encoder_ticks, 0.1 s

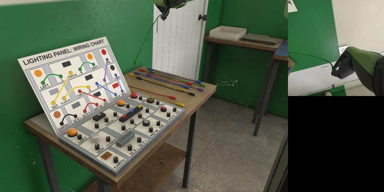R joints -21 80 122 -112 67, 333 -585 1192, -33 -72 -61, 62 -65 44, 0, tips 16 36 125, 16 58 127, 7 45 63, -10 43 56. Torso joints 869. Camera 511 491 1332, -7 -88 -47, -100 8 1
1806,2960,3440,774,2809,0,16,36,125,16,58,127,7,45,63,-10,43,56,869

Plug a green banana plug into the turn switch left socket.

1792,2991,3448,768,2803,0,18,51,120,19,42,121,7,45,63,-10,43,56,869
